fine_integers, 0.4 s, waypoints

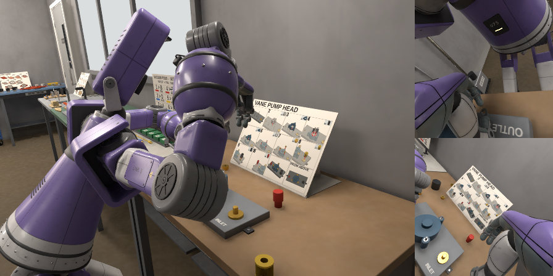R 332 -300 322, 0 0 -100, 91 42 0, 52, tips 15 13 124, 23 80 125, 6 81 125, -10 40 66. L 266 2 20, -2 -2 -100, 76 65 -3, 12, tips 17 -28 106, 17 -66 108, 6 -44 74, -10 -40 66. Base. Camera -54 -909 517, 43 85 -30, 88 -47 -7
33209,-29985,32160,16841,26479,46,5227,1514,1320,12445,2312,8032,12539,575,8064,12548,-978,4030,6580,26580,210,2038,-12998,-28475,393,1179,1746,-2811,10579,1743,-6629,10760,633,-4350,7368,-982,-4032,6584,0,0,0

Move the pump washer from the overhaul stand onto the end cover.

33221,-29969,32160,16841,26479,43,5271,1544,1240,12449,2316,8044,12541,578,8065,12544,-983,4071,6534,28092,1461,2081,-12995,-28512,315,1281,1654,-2689,10692,1741,-6620,10752,632,-4358,7386,-982,-4042,6532,3,1,0
